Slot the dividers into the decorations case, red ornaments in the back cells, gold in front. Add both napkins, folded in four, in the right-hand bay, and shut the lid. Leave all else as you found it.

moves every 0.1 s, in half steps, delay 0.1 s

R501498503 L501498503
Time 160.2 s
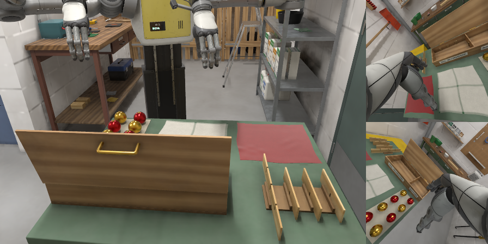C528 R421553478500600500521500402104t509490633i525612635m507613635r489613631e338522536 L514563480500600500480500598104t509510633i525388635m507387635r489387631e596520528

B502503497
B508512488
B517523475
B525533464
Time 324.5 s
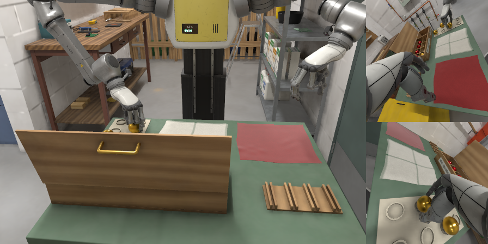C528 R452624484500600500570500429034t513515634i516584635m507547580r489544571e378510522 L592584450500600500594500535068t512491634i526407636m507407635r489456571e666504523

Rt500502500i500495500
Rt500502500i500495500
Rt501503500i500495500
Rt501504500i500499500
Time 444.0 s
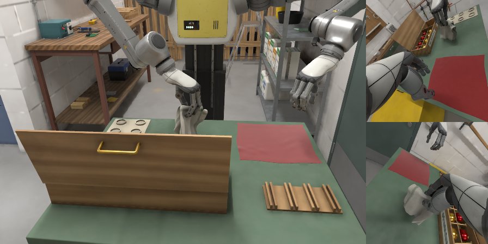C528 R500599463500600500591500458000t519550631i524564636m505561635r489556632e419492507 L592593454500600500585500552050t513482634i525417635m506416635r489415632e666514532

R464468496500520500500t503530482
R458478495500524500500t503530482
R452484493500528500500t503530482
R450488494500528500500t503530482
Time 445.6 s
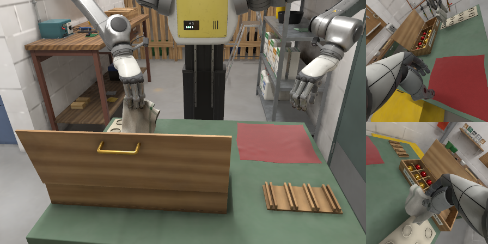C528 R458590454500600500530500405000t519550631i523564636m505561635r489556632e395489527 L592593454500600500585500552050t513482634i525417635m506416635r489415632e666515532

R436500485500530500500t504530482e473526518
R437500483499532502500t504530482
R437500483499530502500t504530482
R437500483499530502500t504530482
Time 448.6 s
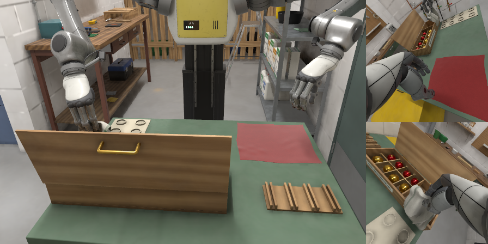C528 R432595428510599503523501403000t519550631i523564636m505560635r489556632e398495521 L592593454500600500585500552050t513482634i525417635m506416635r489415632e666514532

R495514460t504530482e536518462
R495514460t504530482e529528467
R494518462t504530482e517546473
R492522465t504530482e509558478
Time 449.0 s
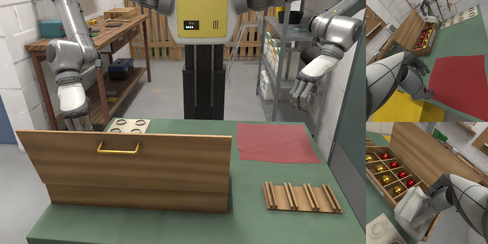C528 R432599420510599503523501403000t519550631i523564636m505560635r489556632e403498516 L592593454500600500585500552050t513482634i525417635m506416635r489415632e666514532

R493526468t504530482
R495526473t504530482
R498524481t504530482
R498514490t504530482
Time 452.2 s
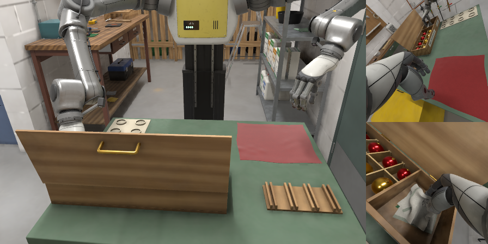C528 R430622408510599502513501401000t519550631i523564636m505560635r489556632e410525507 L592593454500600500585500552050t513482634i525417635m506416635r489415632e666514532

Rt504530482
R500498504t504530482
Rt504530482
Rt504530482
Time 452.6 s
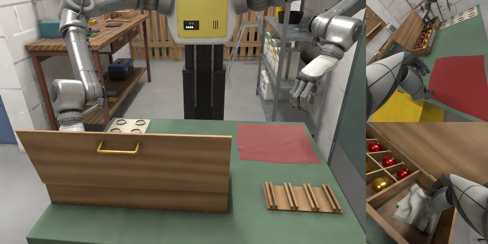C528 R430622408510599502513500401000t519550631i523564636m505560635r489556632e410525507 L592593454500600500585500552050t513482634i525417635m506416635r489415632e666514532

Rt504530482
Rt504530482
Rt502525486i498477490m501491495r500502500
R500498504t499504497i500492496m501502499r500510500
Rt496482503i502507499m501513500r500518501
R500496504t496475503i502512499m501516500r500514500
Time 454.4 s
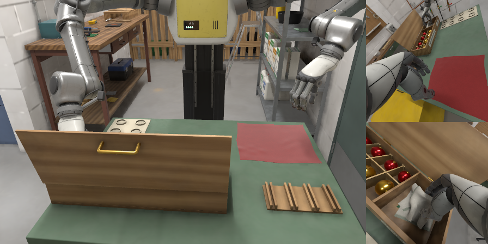C528 R430616410510599502513500401036t514525634i525577635m506577635r489577631e407519510 L592593454500600500585500552050t513482634i525417635m506416635r489415632e666514532

R503454512e496466505
R501448516
R503448521
R502454528
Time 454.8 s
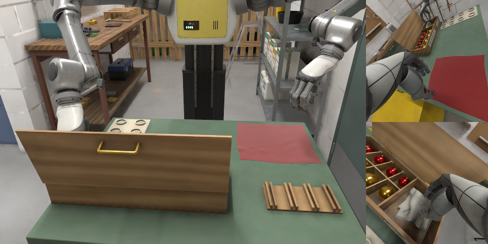C528 R431607412510599501513500401036t514525634i525577635m506577635r489577631e405513511 L592593454500600500585500552050t513482634i525417635m506416635r489415632e666514532

R503468521500500500500
R503484512
hold
hold
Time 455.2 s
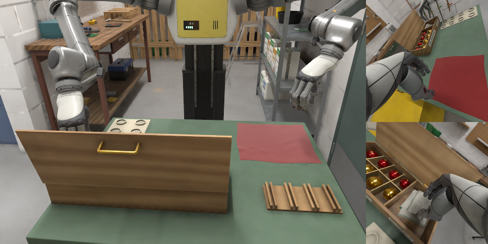C528 R431602415510600501513500401036t514525634i525577635m506577635r489577631e401509515 L592593455500600500585500552050t513482634i525417635m506416635r489415632e666514532

hold
hold
hold
R499498506
hold
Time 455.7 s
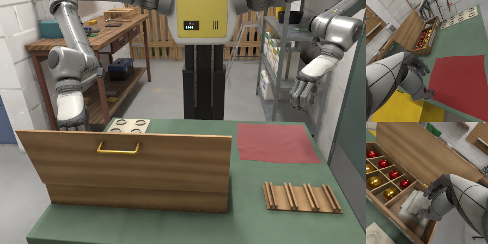C528 R431602415510600501513500401036t514525634i525577635m506577635r489577631e401508515 L592593454500600500585500552050t513482634i525417635m506416635r489415632e666514532

hold
R504500506t500498500i500502500m500501500r500502500 Li500499500
R520498518499502502500 L501502503500496500500
R540496533498504504500t500497500i500503500m500503500r500503500 L503506504500490500500t500502500i500498500m500499500r500499500
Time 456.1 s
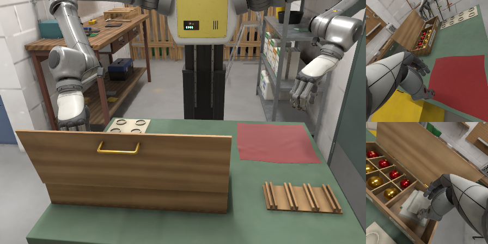C528 R433602416509600501512500401038t514524634i525578635m506578635r489578631e400509516 L592593454500600500585500553050t513482634i525416635m506416635r489415632e666515532

R559494548499506506500t499497500i500503500m500504500r500503500 L502508505499484502500
R573492560499508506500m500502500 L502510505499480502500i500498500m500498500r500498500
R583490562499508506500t499495500i500504500m500504500r500505500e497508501 L502512505499478502500t500502500m500498500
R583494562499508506500t500498500i500502500m500502500r500502500e509504491 L505514504499478502500r500498500
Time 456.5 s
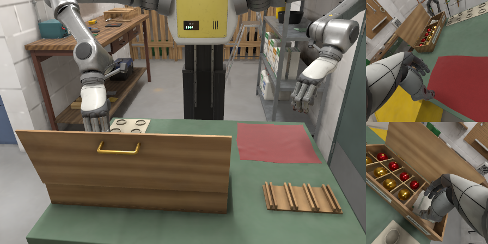C528 R447600427504600500507499400045t514520634i525581635m506581635r489582631e396511519 L593596455499600500577501564054t513484634i525414635m506414635r489414632e667516534

R587496555499506506500t499495500i500505500m500505500r500505500 L503514504497478501500t500502500i500498500m500498500r500498500
R588500551500506504500t500499500i500502500m500502500r500501500 L503514504498478499500
R590504543501506503500t499496500i500504500m500504500r500504500 L503514504500478500500t500502500i500497500m500498500r500498500
R593508538502506501500t500499500i500501500m500501500r500501500e546514460 L505514504499478502500i500499500
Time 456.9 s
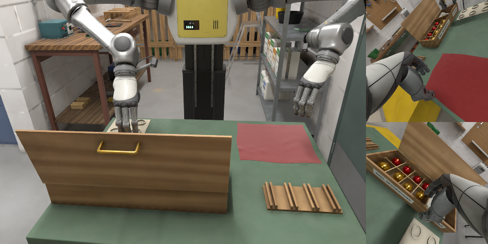C528 R465600437501600499501499400052t513517634i525585635m506585635r489586631e400514515 L594599455498600500565501576058t513486634i525412635m507412635r489412632e668519536

R595512533501506498500t499496500i500504500m500504500r500504500e549518459 L505514504499478502500t500502500i500498500m500498500r500497500
R598510532t500499500i500501500m500501500r500501500e556522458 L503512504499478502500r500499500
R596512531498504499500t499496500i500504500m500504500r500504500e560524458 L502514505499478502500t500503500i500497500m500497500r500497500
R596510531498504499500t500499500i500501500m500501500r500501500 L502512505499478502500t500501500i500499500m500499500r500499500
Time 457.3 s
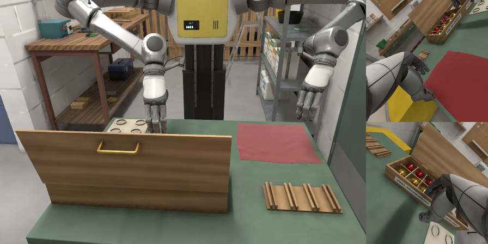C528 R486603443501600498498498400058t513514634i525588635m506588635r489588631e411517507 L595602455497600499552502585062t512488634i525410635m507410635r489410632e669524538

R596510531499506497500t499496500i500504500m500504500r500504500 L502514505500478500500t500503500i500498500m500497500r500497500
R594510530t500499500i500501500m500501500r500501500e572526461 L503514504498478499500t500501500m500499500r500499500
R594512530500504500500t499496500i500504500m500504500r500504500e579524465 L503514504500478500500t500503500i500497500m500497500r500497500e500522500
R594510530498504499500t500499500i500501500m500501500r500501500e583524467 L503512504499478502500t500501500i500499500m500499500r500499500e498520499
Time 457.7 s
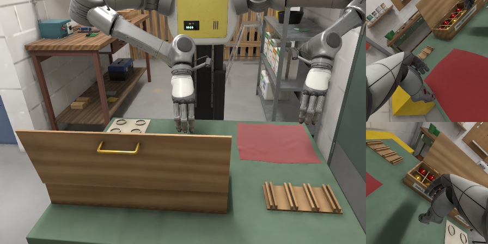C528 R506605449502600498494498400064t512511634i525591635m506591635r489591631e426523499 L596606456497600499538502593066t512490634i525408635m507408635r489407632e669528539

R596510531499506497500t499496500i500503500m500503500r500504500e585526472 L503512504499478502500t500503500i500497500m500497500r500497500
R594510530499506497500t500499500i500501500m500501500r500501500e585526476 L502514505500478500500t500501500i500499500m500499500r500499500
R594512530498504499500t499496500i500503500m500503500r500503500e592528480 L502514505500478500500t499503500i500497500m500497500r500497500
R594512530498504499500t500499500i500501500m500501500r500501500e589528485 L502516505500480500500t500501500i500499500m500499500r500499500
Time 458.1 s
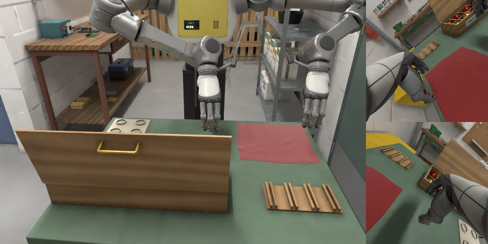C528 R527608455503600497490497401069t512508634i525594635m506594635r489594631e444528494 L597609456496600498522503598070t512492634i525406635m507406635r488405632e669533539

R590520530t500497500i500503500m500503500r500503500e591534491 L500524504500484500500t500503500i500498500m500498500r500498500
R585532530498504499500e586540497 L497532505498488499500
R577546528498502499500e583544502 L497544507
R569556527e576548508 L497550507500498500500
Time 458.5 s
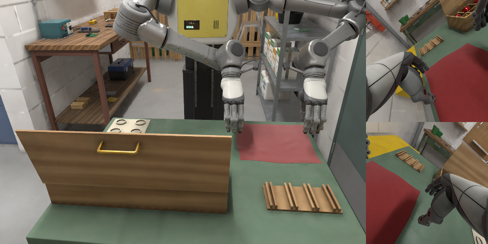C528 R545615461503600496487497401074t511506634i525596635m506596635r489597631e462536493 L597616457496600497513503599074t511495634i525404635m507404635r488403632e668540539

R552550521e557542510 L495542506
R535536515 L495530506
R515528510 L496524505
R505524504 L496524503
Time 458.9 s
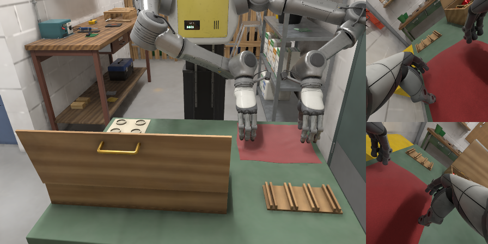C528 R554624463503600496488497401075t511506634i525596635m506596635r489597631e471543494 L597624458496600498513503599075t511495634i525404635m507404635r488403632e666546539

R499520502 L497520501
R497518501 L499518502
R498514504 L501514503
R498510504 L498510504
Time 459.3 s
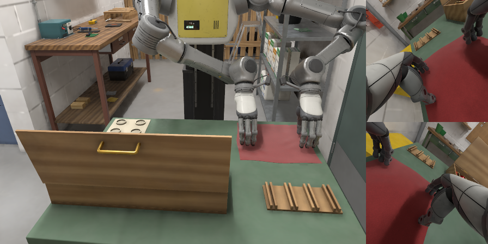C528 R554628463503600496488497401075t511506634i525596635m506596635r489597631e472546495 L597628457496600498513503599075t511495634i525404635m507404635r488403632e666550540

hold
hold
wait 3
R497498501 L499496502
R496498498
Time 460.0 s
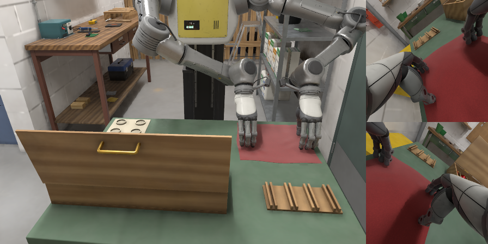C528 R554629464503600496488497401075t511506634i525596635m506596635r489597631e472547495 L597629458496600498513503599075t511495634i525404635m507404635r488403632e665550540

hold
hold
R498498504
hold
R496502503501500498500 L496504503500498500500
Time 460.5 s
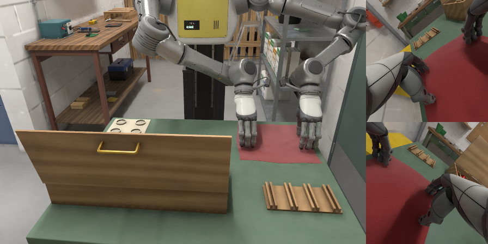C528 R554629463503600496488497401075t511506634i525596635m506596635r489597631e471547495 L597629457496600498513503599075t511495634i525404635m507404635r488403632e665550540

R494506504503500499500 L498508504
R495508502503500499500 L499508502
R496506503 L499506502
R496504503
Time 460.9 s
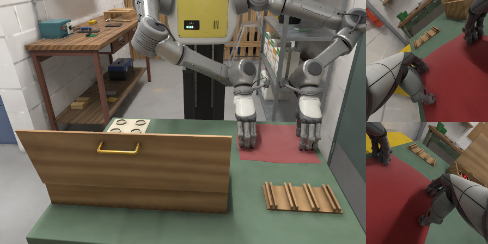C528 R553630463504600498488498401074t511506634i525596635m506596635r489597631e471547495 L596630458496600498512503599075t511495634i525404635m507404635r488403632e665551539

R497502501 L499504502t500499500
Rt500499500 L499502502500500500500
hold
Rm500500501
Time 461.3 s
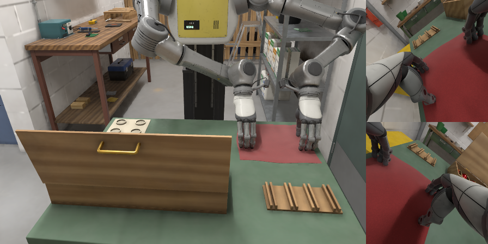C528 R553630463504600498488499401075t511505634i525596635m506596635r489597631e471547495 L596630458496600499512502599075t511495634i525404635m507404635r488403632e665551539

Rt500502500i500497500m500498501r500499500 Lt500497500i500502500m500502500r500501500
Rt501505500i500494500m500495500r500495500 L499502502t501494500i500505500m500505500r500504500
Ri500494500m500495500 Li500505500
Rt501505500i500494500m500495500r500495500 Lt501494500i500505500m500505500r500504500
Rt501505500i500494500m500495500r500495500 Lt501494500i500505500m500505500r500504500
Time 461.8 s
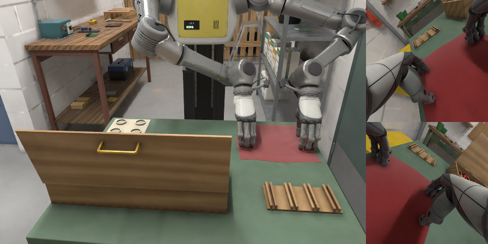C528 R553630463504600498488498401067t512508634i525590635m506592635r489592631e471547495 L596630458496600499512502599067t512492633i525409635m507408635r488407632e665551539

Rt501506500i500495500m500495500r500495500 L499504502i500505500m500505500r500504500
Ri500495500m500495500r500495500 Lt501494500i500505500m500505500r500505500
Rt501506500i500495500m500495500r500495500 Lt501494500i500505500m500505500r500505500
Ri500495500m500495500r500495500 L499502502t501494501i500505500m500505500r500505500
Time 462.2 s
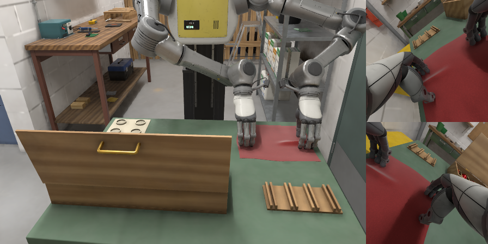C528 R553630463504600498488498401057t512511634i525583635m507586635r489586631e471547495 L596630458496600499512502599058t512489633i525415635m507414635r489413632e665551539

R499504502t501505500i500496500m500495500r500495500 Lt501494501i500505500m500504500r500505500
Rt501505500i500496500m500495500r500495500 Li500505500m500504500r500505500
Ri500496500m500495500r500495500 Lt501495500i500505500m500504500r500506500
R497502501t501505500i500496500m500496500r500495500 L499504502t501495500i500505500m500504500r500506499
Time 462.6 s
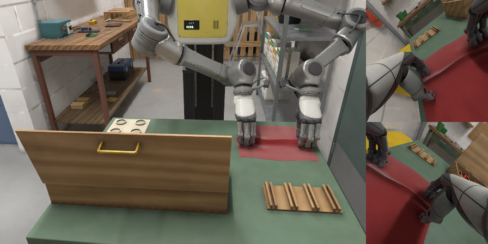C528 R553630463504600498488498401050t513514633i525579635m507581635r489581632e471547495 L596630458496600499512502599050t513486634i525421635m507419635r489418632e665551539

Rt501505500i500496500m500496500r500495500 Lt501495500i500505500m500504500r500506499
Rt501505500i500496500m500496500r500495500 Lt501494500i500505500m500504500r500506500
Rt501505500i500496500m500496500r500495500 Li500505500m500504500
Ri500496500m500496500r500495500 Lt501494500i500505500m500504500r500504500
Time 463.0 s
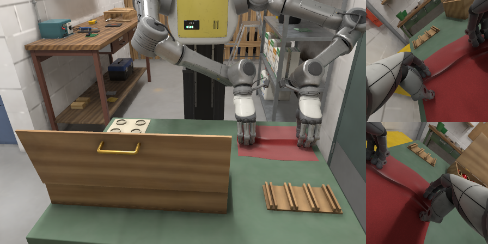C528 R553630463504600498488498401040t513518633i525573635m507576635r489574632e470547495 L596630458496600499512502599041t513483634i525428635m507424635r489426632e665551539

Rt501505500i500496500m500496500r500494500 Lt501494500i500505500m500504500r500505500
Ri500496500m500496500r500495500 Lt501493500i500505500m500504500r500505500
Rt501505500i500496500m500496500r500494500 Lt501493500i500505500m500504500r500505500
Rt501505500i500496500m500496500r500494500 Lt501493500i500505500m500504500r500505500
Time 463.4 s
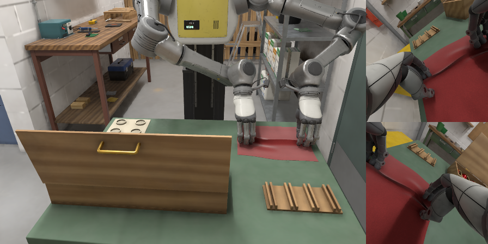C528 R553630463504600498488498401032t514522634i525568635m506571635r489567632e470547495 L596630458496600499512502599031t514479634i525434636m507429635r489432631e665551539

Ri500496500m500496500r500494500 Lt501493500i500505500m500504500r500505500
R499504502t501505500i500496500m500496500r500494500 Lt501493500i500505500m500504501r500505500
Ri500496500m500496500r500494500 L499504502t501493500i500506500m500504501r500505500
Rt501505500i500496500m500496500r500494500 Lt501492500i500506500m500505500r500505500
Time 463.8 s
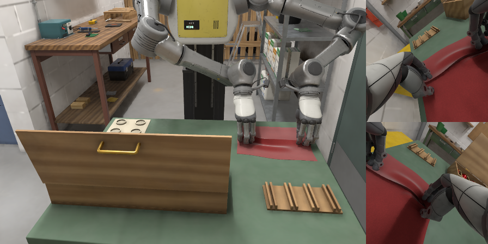C528 R553630464504600498488498401023t514525634i525563635m506566635r489560632e471547496 L596630458496600499512502599021t515474635i525440636m507434636r489438632e665551539

Ri500495500m500496500r500494500 Lt501492500i500506500m500506500r500505500
Rt501505500i500495500m500496500r500494500 Lt501492499i500506499m500506499r500506500
Rt501505500i500495500m500496500 Lt501492500i500506499m500506500r500506500
Rt501505501i500495500m500496501 Lt501492500m500506500r500506500
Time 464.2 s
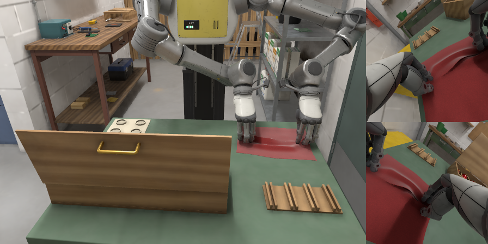C528 R553630464504600498488499401015t515529634i525558635m506561635r489552632e471547495 L596630458496600499512502599006t516466635i525447635m507441635r489445632e665551539

Rt501506501i500495500m500496501 Lm500505500
Rt501506500i500495499m500496500 Lt501492500m500506500
Rt501508500i500496499m500495500 Lt501491499m500506499
Rt501508500m500494500 Lt501494499m500502499
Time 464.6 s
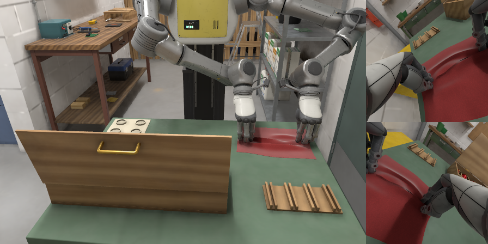C528 R553630464504600498488498401005t516533635i525552635m507557635r489552632e471547495 L596629457496600498512502599000t516463636i525451634m507445637r489448632e665551539

Rt501503500m500495500 Lt503477492i498507497m499508496
Rt502514496i498494498m500496498 Lt505462482i495515492m499513493
R497506501t504530488i495485493m499492495 Lt507454474i493520488m498516491
Rt506544479i493478489m499488493 Lt506456475i493519489
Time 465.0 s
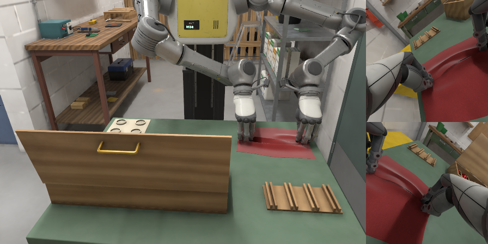C528 R553630464504600498488498401000t516538634i525551635m507553635r489552632e471547495 L596629457496600498512503599000t517457634i525450634m510445636r489449632e665551539

Rt506544477i492478488m499487493 Lt506459477
Rt506543477i492478488 Lt505460477m496514492
Rt506542477 Lt505460477
Rt506542477 Lt505460477i492522488
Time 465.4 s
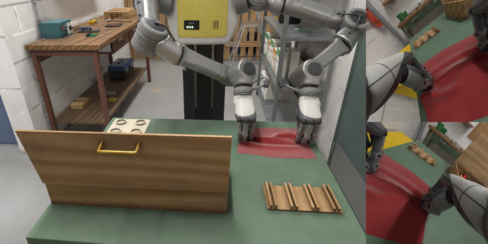C528 R553630463504600498488498401000t517540634i525551635m504551635r489551632e471547495 L596630457496600498512503599000t518455634i526449635m509446636r489449632e665551539

Rt506542477 Lt505460477
Rt506542477m501488493 Lt505461477
Rt506542477 Lt505461477
Rt506542477 Lt505461477
Rt506542477 Lt505461477
Rt506542477 Lt505461477
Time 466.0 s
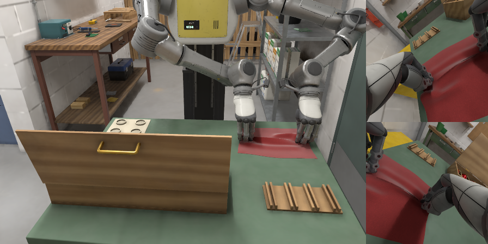C528 R553630463504600498488498401000t517540634i525551635m506551635r489551632e471547495 L596630457496600498512503599000t518455634i526449635m509446636r489449632e665551539

Rt506542477 Lt505461477
Rt506542477 Lt505461477
Rt506542477 Lt505461477
Rt506542477 Lt505461477
Rt506542477 Lt505461477
Rt506542477 Lt505461477
Rt506542477 Lt505461477
Rt506542477 Lt505461477
Rt506542477 Lt505461477
Rt506542477 Lt505461477
Rt506542477 Lt505461477
Rt506542477 Lt505461477
R497502501t506542477 L501502503t505461477
R497492501t506542477 L501492503502498501500t505461477
R497480501503500499500t506542477 L499480502504498502500t505461477
R497464501504500497500t506542477 L499464502505500503500t505461477
R496450503504500495500t506542477 L496450503506502501500t505461477
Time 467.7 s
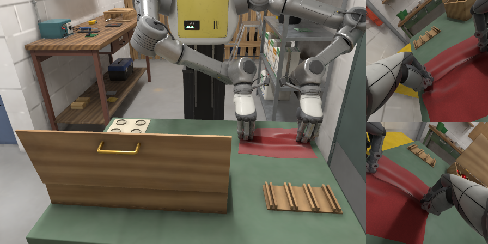C528 R553626463505600499488500401000t517540634i525552635m506551635r489551632e469545495 L597626457495600500511500599000t518455634i526449635m509446636r489449632e666548539

R496446503504500495500t506542477e486466491 L496446503506500501500t505461477
R496446503504500497500t506542477e491464491 L496446503505500503500t505461477
R495450506505500498500t506542477e490468493 L496448505507500503500t505461477
R491452509505500498500t506542477e487470494 L492452507508500502500t505461477
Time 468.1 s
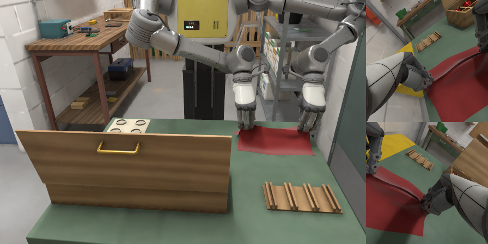C528 R553615464507600502488503401000t517540634i525552635m506551635r489551632e466538493 L596616458493600505512496599000t518455634i526449635m509446636r489449632e667539538

R487454514505500498500t506542477 L488454512507500499500t505461477
R483454516507500499500t506542477 L483454516507500499500t505461477
R480456519507500499500t506542477 L480454519t505461477
R479458521507500499500t506542477 L479458521506500501500t505461477
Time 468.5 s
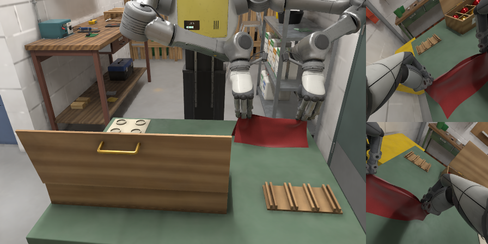C528 R550606467509599507488508401000t517541634i525552635m506551635r489551632e461532492 L593606461493599509511492599000t518455634i526449635m508447636r489449632e668533536

R475464524507500499500t506542477 L476464522507500499500t505461477
R472470522t506542477 L471468524t505461477
R466476524504500500500t506542477e469480500 L465474523505500498500t505461477
R462482524506500501500t506542477e466478501 L462482524507500499500t505461477
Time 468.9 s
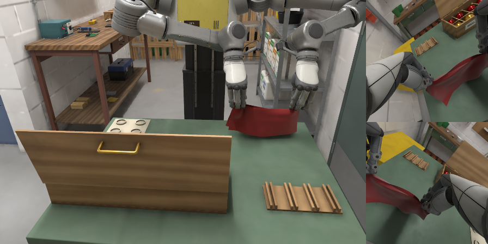C528 R544600471509599510488511401000t517541634i525552635m506551635r489551632e454528492 L588600465493599513511488599000t518455634i526449635m508447636r489449632e667530534

R457488524507500499500t506542477 L459488525t505461477
R455492525507500499500t506542477 L457492526504502500500t505461477
R455496525t506542477 L455494525505502498500t505461477
R453496524504500500500t506542477 L454494527507500499500t505461477
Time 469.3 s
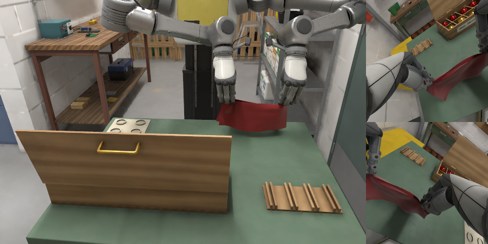C528 R535598476510598514488516402000t517541634i525552635m506551635r489551632e445527493 L579598470494598517512484598000t518455634i526449635m508447636r489449632e664533529

R453496524506500501500t506542477 L454496527t505461477e480516468
R455496525t506542477 L455496525504500500500t505461477
R464496520504498500500t506542477 L465496521t505461477
R475498515t506542477 L475496515504500500500t505461477
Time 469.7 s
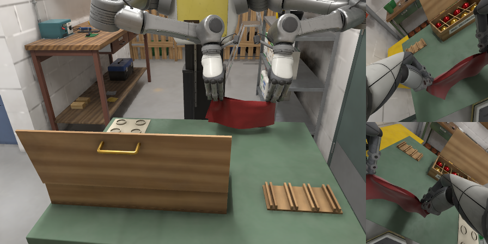C528 R526598481510598518488519402000t517541634i525552635m506551635r489551632e436526495 L571598475494598520511481597000t518453633i526448635m507452633r489449632e660537523

R488498507t506542477 L487496509t505462478
R496498505t506542477 Lt505463478m498506496
Rt506542477 Lt505463478
Rt506542477 Lt499504501i499498500m499492503r500496500
